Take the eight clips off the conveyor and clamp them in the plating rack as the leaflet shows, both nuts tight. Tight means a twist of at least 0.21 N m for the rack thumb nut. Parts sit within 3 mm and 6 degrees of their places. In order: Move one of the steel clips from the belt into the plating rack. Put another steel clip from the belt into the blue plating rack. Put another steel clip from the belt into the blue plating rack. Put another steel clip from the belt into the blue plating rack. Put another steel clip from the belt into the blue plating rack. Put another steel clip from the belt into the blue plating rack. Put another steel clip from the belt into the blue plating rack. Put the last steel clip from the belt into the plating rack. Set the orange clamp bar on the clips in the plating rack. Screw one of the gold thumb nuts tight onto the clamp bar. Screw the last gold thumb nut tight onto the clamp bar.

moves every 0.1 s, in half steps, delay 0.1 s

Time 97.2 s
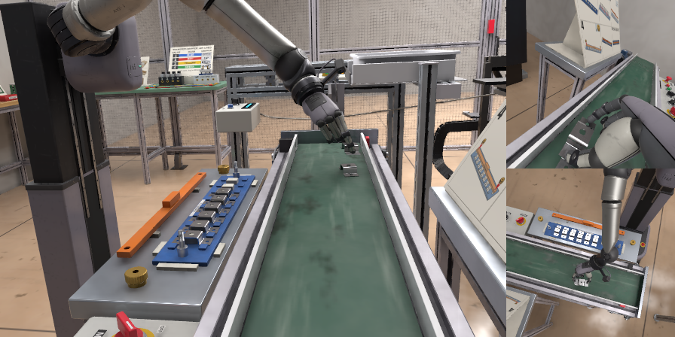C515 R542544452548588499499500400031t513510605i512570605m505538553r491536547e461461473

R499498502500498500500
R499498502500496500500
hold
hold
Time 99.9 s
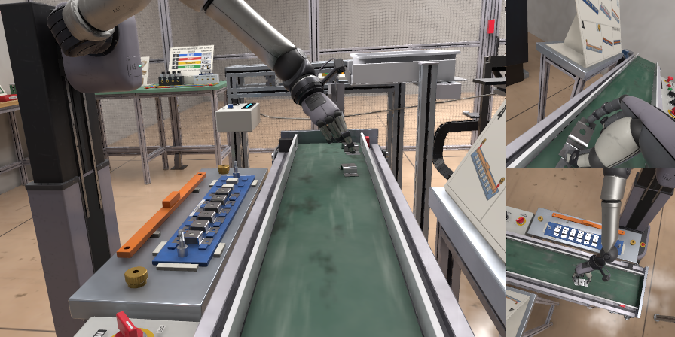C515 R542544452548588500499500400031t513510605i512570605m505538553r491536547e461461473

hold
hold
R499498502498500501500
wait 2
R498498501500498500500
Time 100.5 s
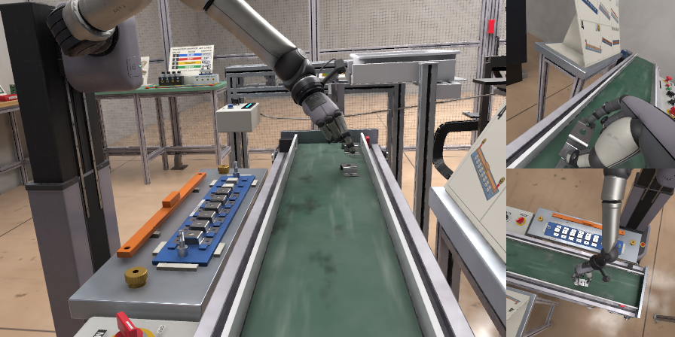C515 R542544453548588499499500400031t513510605i512570605m505538553r491536547e461461473

R498498501500496500500
hold
R499496502
hold
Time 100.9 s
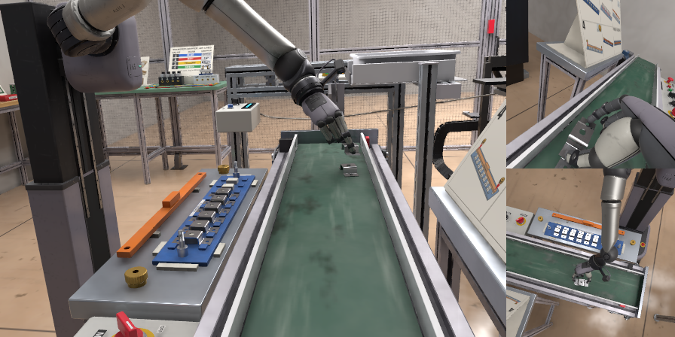C515 R542544452548588500500500400031t513510605i512570605m505538553r491536547e461461473

hold
hold
hold
R499498502500502500500
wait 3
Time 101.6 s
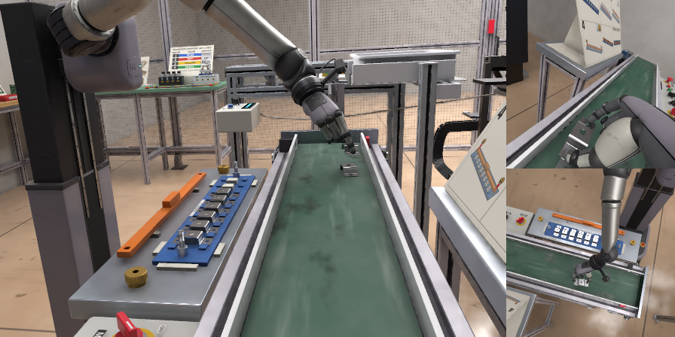C515 R542544452548588500500500400031t513510605i512570605m505538553r491536547e461461473

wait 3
R499496502501500498500
hold
hold
R497498503
hold
hold
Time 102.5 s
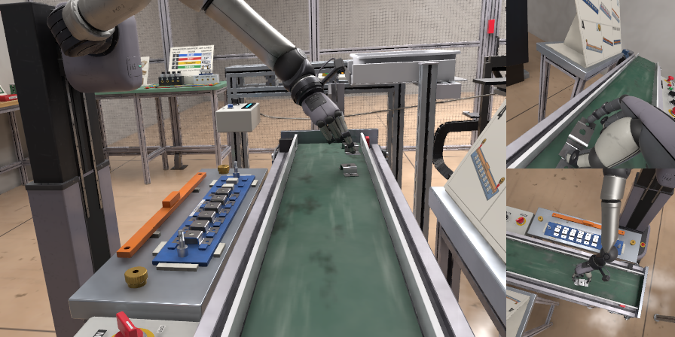C515 R542544452548587500500500400031t513510605i512570605m505538553r491536547e461461473

hold
hold
R499498502498500501500
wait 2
R499496504500502500500
R499496504500504500500
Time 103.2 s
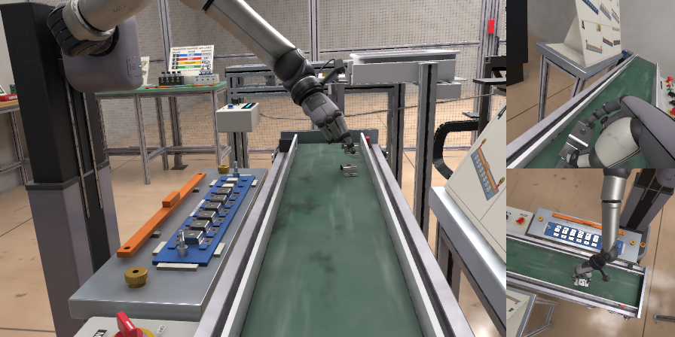C515 R542544452548588499499500400031t513510605i512570605m505538553r491536547e461461473

hold
R499498502
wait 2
R499498502500498500500
R499498502500496500500
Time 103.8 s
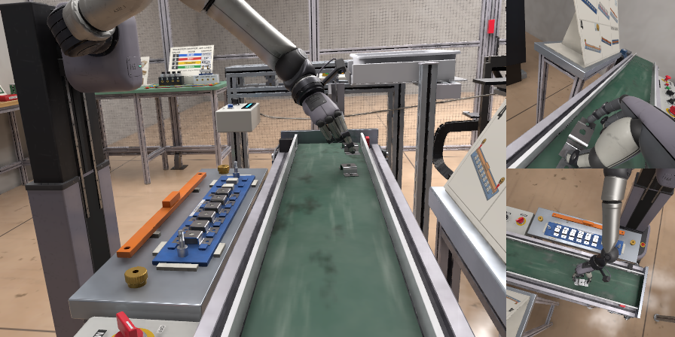C515 R542544453548588499498500400031t513510605i512570605m505538553r491536547e461461473

hold
hold
hold
hold
R496496501
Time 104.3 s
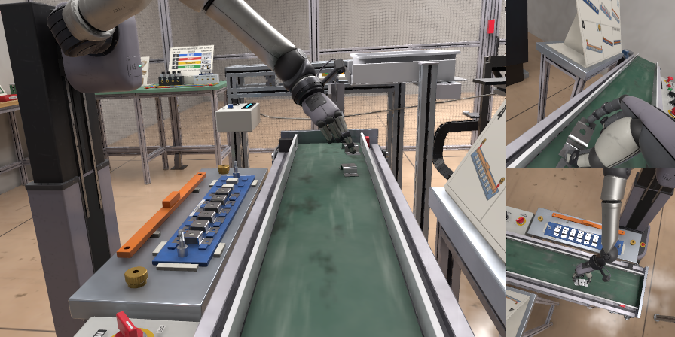C515 R542544453548588500500500400031t513510605i512570605m505538553r491536547e461461473

hold
hold
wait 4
R501498504
R501498504498500501500
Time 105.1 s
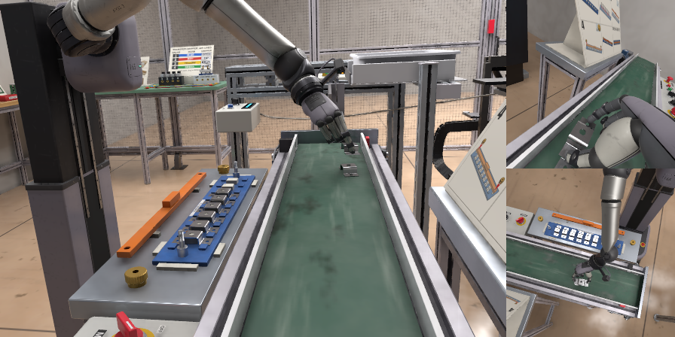C515 R542544452548588500500500400031t513510605i512570605m505538553r491536547e461461473

hold
hold
hold
R498498501500502500500
hold
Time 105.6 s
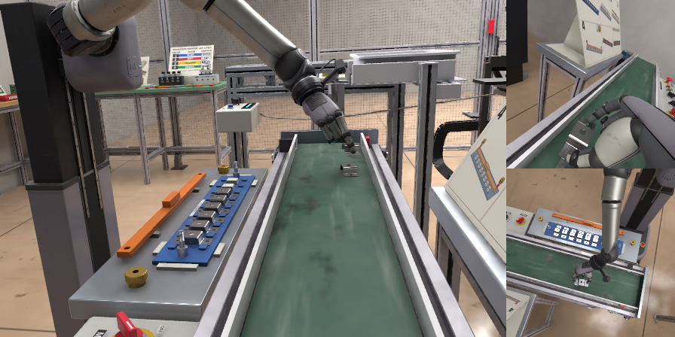C515 R542544452548588499499499400031t513510605i512570605m505538553r491536547e461461473

hold
hold
R497496503502498499500
R497496503502496499500
hold
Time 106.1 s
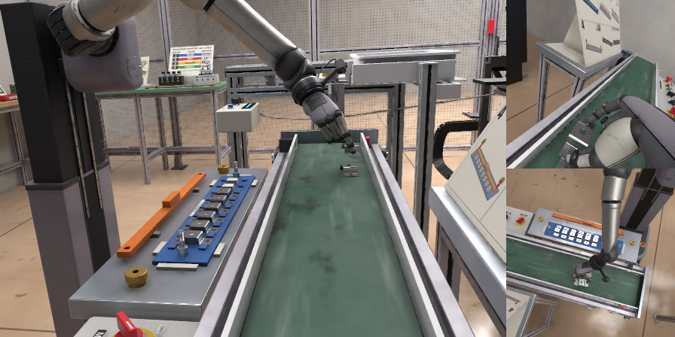C515 R542544452548588500499500400031t513510605i512570605m505538553r491536547e461461473

hold
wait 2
R499498502498504499500
hold
hold
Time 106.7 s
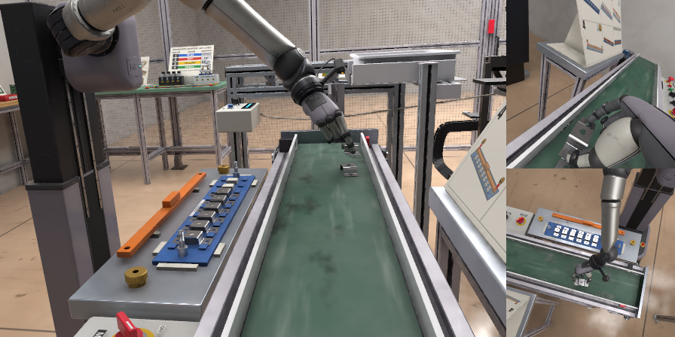C515 R542544452548588500500500400031t513510605i512570605m505538553r491536547e461461473

hold
hold
R499498504
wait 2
R499496502
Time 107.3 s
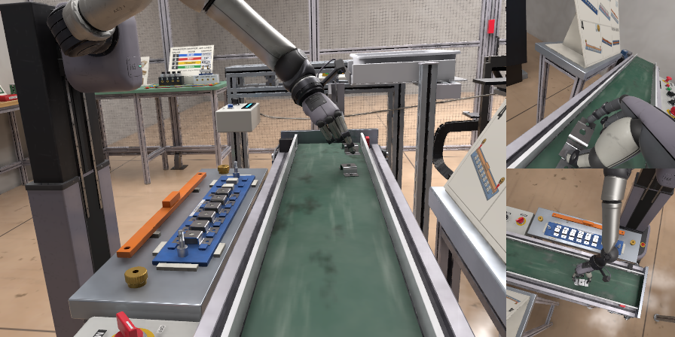C515 R542544453548588499499499400031t513510605i512570605m505538553r491536547e461461473

hold
hold
R498498501502498499500
hold
R498498501501498502500
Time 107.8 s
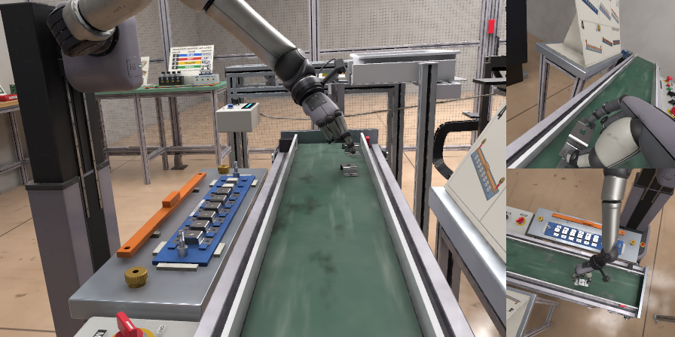C515 R542544452548588500499500400031t513510605i512570605m505538553r491536547e461461473

hold
hold
hold
R499496504499500498500
hold
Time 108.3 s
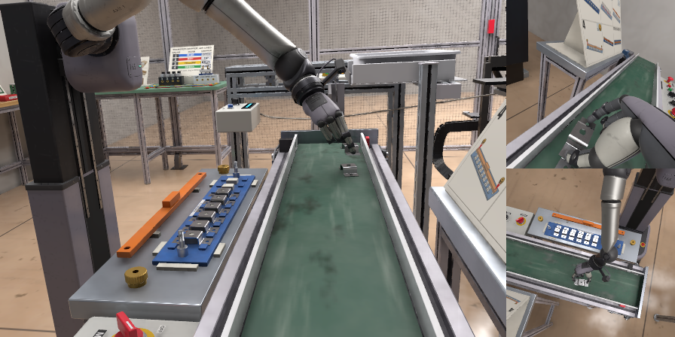C515 R542544452547588500500500400031t513510605i512570605m505538553r491536547e461461473

hold
hold
hold
R496498501
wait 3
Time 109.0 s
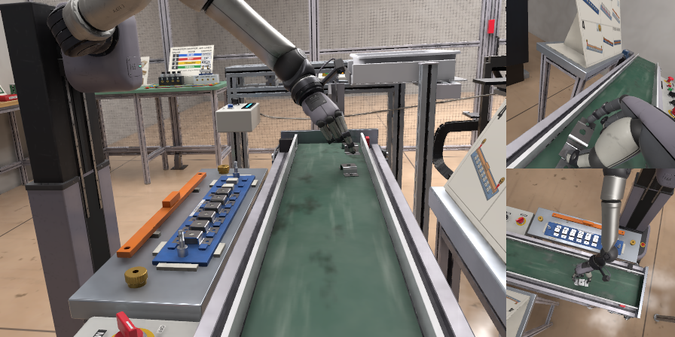C515 R542544452548588500500500400031t513510605i512570605m505538553r491536547e461461473

R499496502500502500500
R499496502500504500500
R499498504
hold
hold
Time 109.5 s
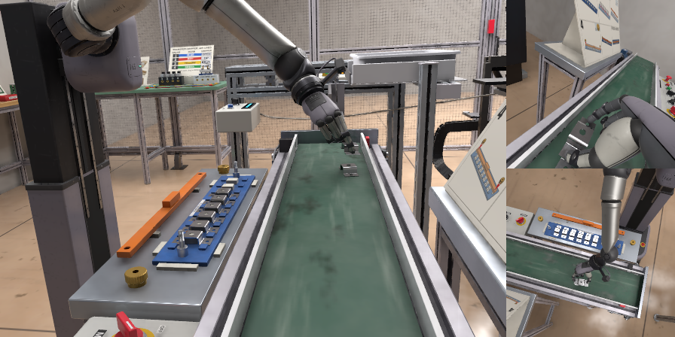C515 R542544452548588499498500400031t513510605i512570605m505538553r491536547e461461473

hold
R499496502498498501500
R499496502498496501500
hold
hold
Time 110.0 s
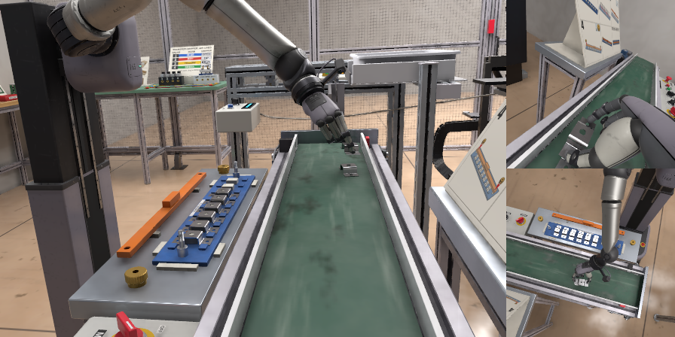C515 R542544453548588499499500400031t513510605i512570605m505538553r491536547e461461473

hold
R498498501500502500500
hold
hold
hold
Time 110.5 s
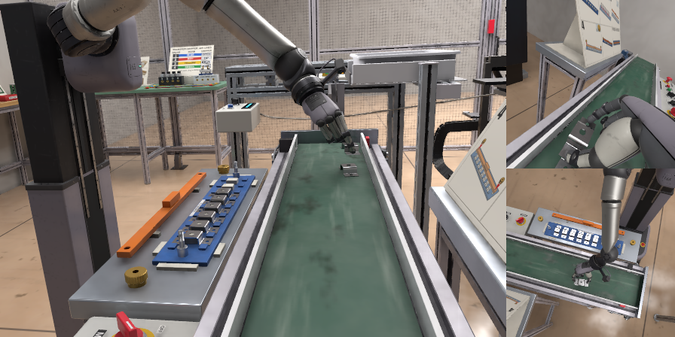C515 R542544452548588499499500400031t513510605i512570605m505538553r491536547e461461473

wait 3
R497498503501500498500
R497498503501502498500
hold
hold
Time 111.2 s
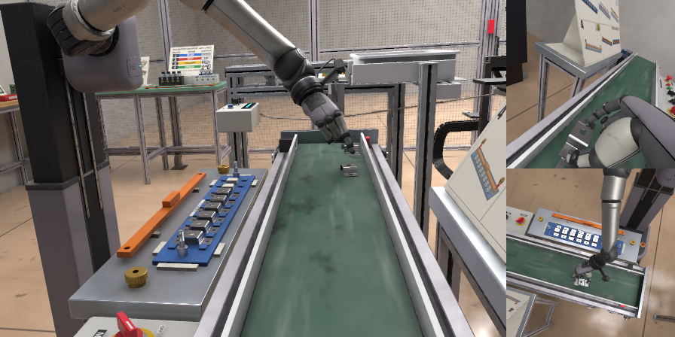C515 R542544452548587499498500400031t513510605i512570605m505538553r491536547e461461473

hold
R501498504498498501500
hold
hold
R499496502
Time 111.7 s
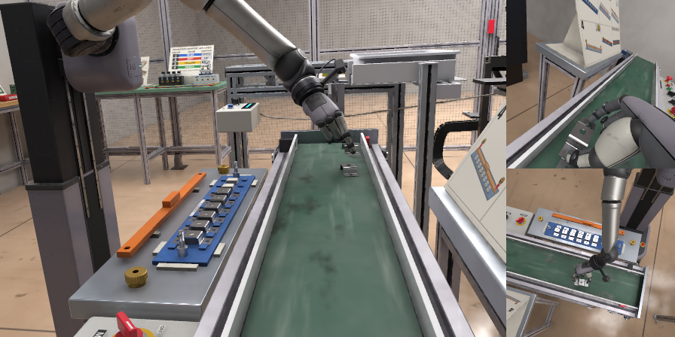C515 R542544452548588499499500400031t513510605i512570605m505538553r491536547e461461473

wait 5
R496498501
hold
hold
hold
R499496502501498502500
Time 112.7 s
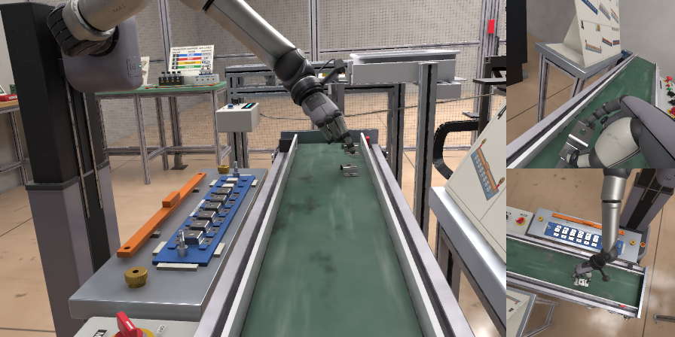C515 R542544452548588499499500400031t513510605i512570605m505538553r491536547e461461473

hold
hold
R499498504
hold
hold
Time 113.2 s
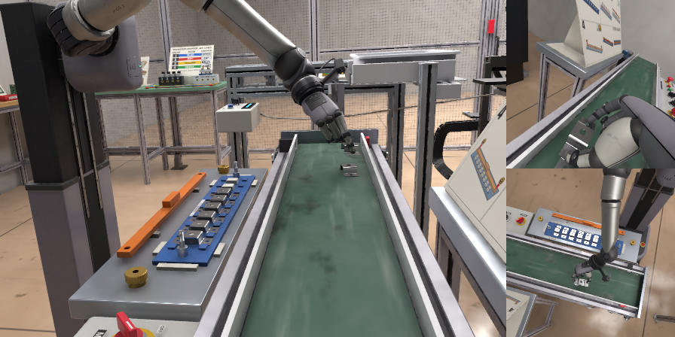C515 R542544452547588500500500400031t513510605i512570605m505538553r491536547e461461473

hold
hold
R499498502499502498500
hold
hold
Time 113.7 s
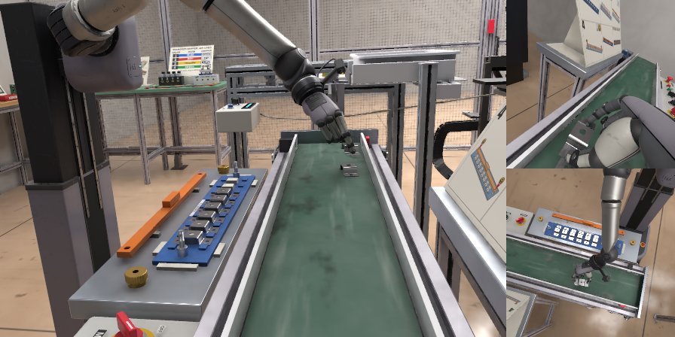C515 R542544453548588500499500400031t513510605i512570605m505538553r491536547e461461473

hold
R498496501
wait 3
R499498502500498500500
hold
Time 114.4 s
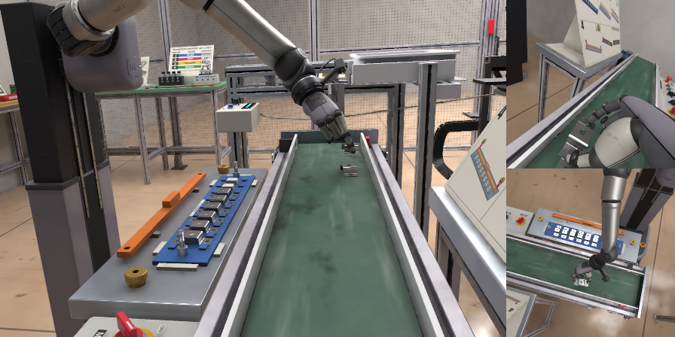C515 R542544452548588499499500400031t513510605i512570605m505538553r491536547e461461473

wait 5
R499498504
hold
R499498504500502500500
hold
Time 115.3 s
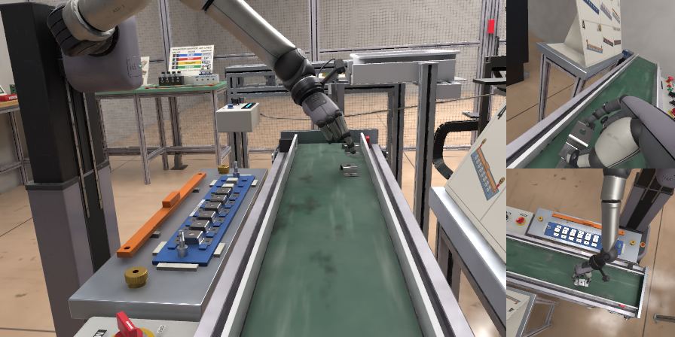C515 R542544452548588500500500400031t513510605i512570605m505538553r491536547e461461473

hold
hold
R499496502498496501500
R497496503498494501500
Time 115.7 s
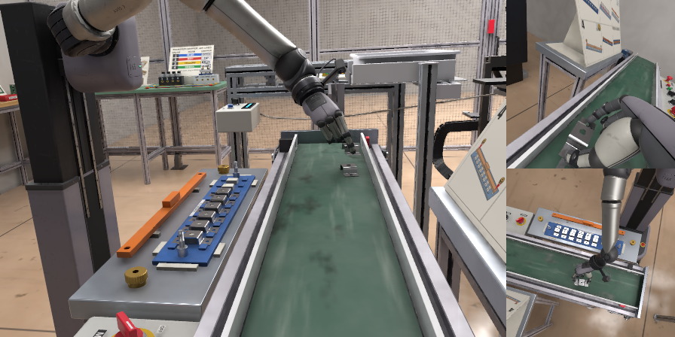C515 R542544453548588500499500400031t513510605i512570605m505538553r491536547e461461473

R496496501500494500500
hold
R499498502
hold
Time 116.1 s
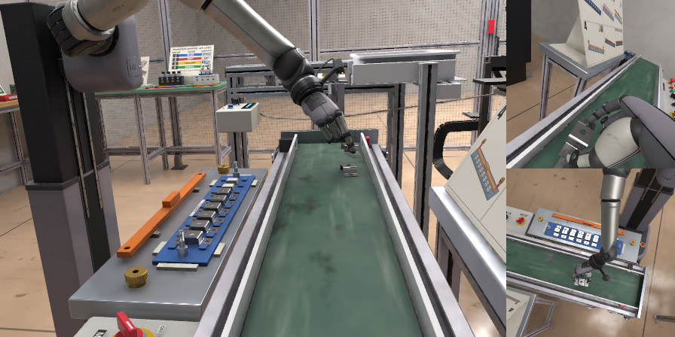C515 R542544452548588501502500400031t513510605i512570605m505538553r491536547e460461472

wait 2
R499494502500502500500
R499492502500506500500
R499494502
R499500502498506499500
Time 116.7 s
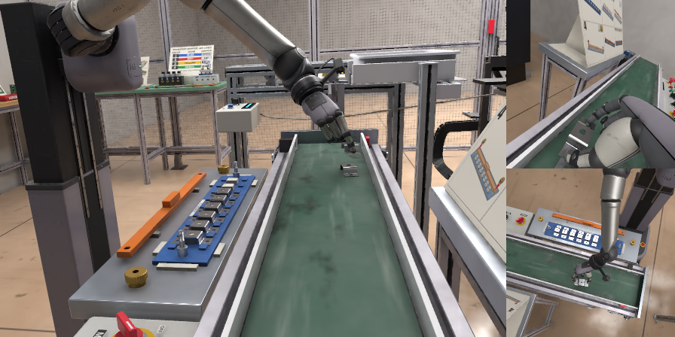C515 R542544453548588501501500400031t513510605i512570605m505538553r491536547e461461472

hold
hold
R499498502500500500500
hold
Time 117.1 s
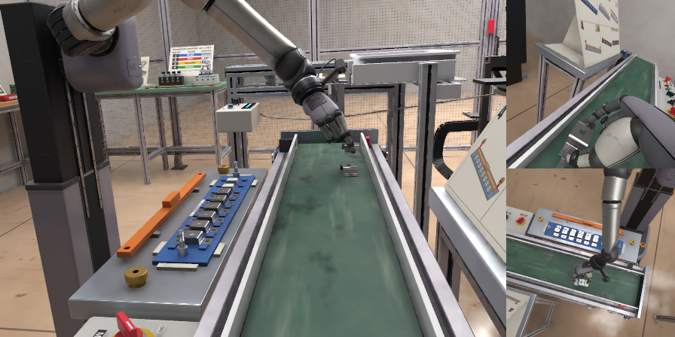C515 R542544453548588499498499400031t513510605i512570605m505538553r491536547e461461473

hold
R498498501500498500500
hold
R498498501500498500500
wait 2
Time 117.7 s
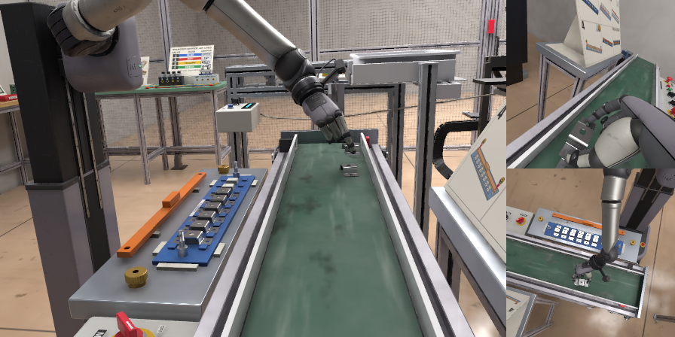C515 R542544452548588499499500400031t513510605i512570605m505538553r491536547e461461473

R497496503
R497496503500502500500
hold
hold
hold
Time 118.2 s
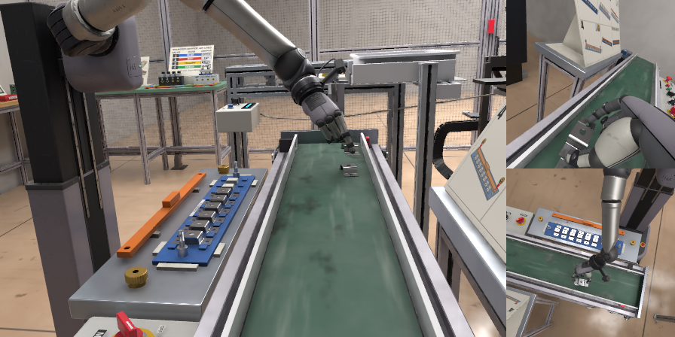C515 R542544452548588499499500400031t513510605i512570605m505538553r491536547e461461473

R499498504500498500500
hold
R499498504500496500500
hold
hold
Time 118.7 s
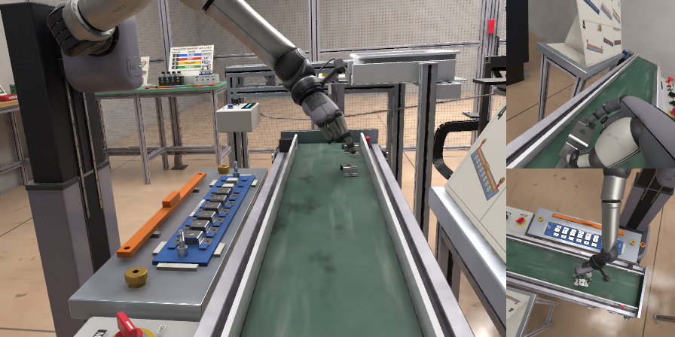C515 R542544453548588500500500400031t513510605i512570605m505538553r491536547e461461473

hold
R498496501500502500500
hold
hold
hold
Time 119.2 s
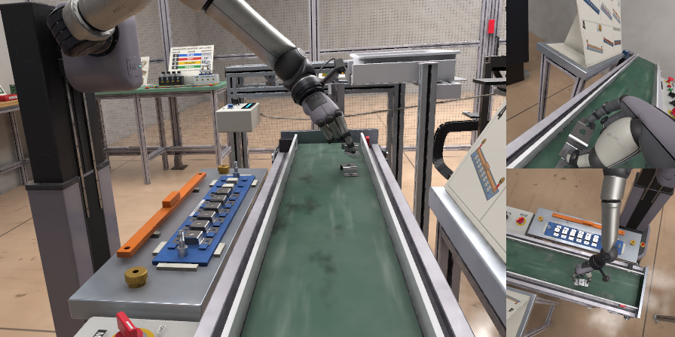C515 R542544452548588500500500400031t513510605i512570605m505538553r491536547e461461473

R499498502499498498500
hold
hold
R499498504500498500500
hold
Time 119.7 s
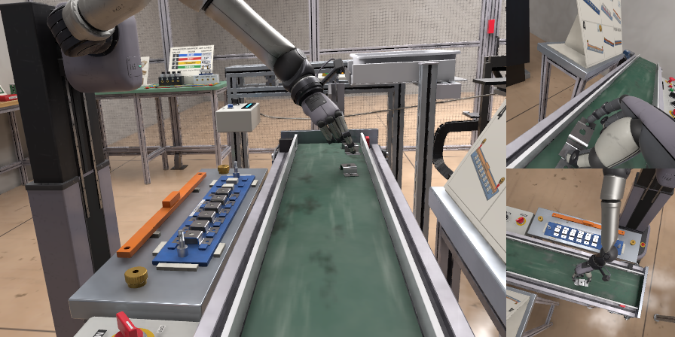C515 R542544452548588500501500400031t513510605i512570605m505538553r491536547e461461472

hold
hold
R498496501500502500500
R498496501498506501500
hold
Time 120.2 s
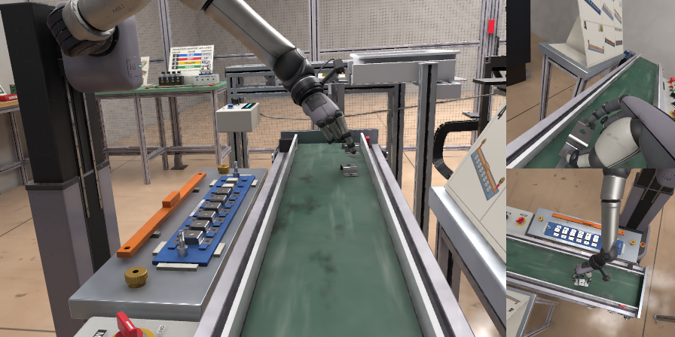C515 R542544453548588501501500400031t513510605i512570605m505538553r491536547e461461472

hold
hold
hold
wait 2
R497498503502500499500
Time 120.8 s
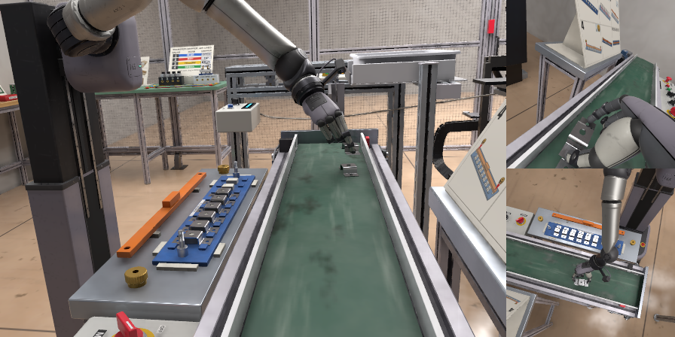C515 R542544452548588499499499400031t513510605i512570605m505538553r491536547e461461473

hold
hold
R499498502499498498500
hold
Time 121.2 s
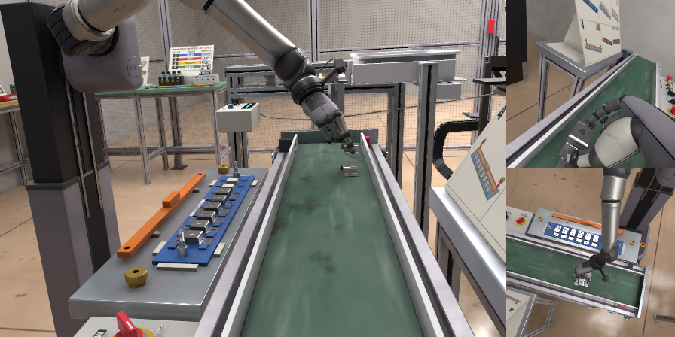C515 R542544452548588500499500400031t513510605i512570605m505538553r491536547e461461473

hold
hold
R499496502500504500500
R499496502499506502500
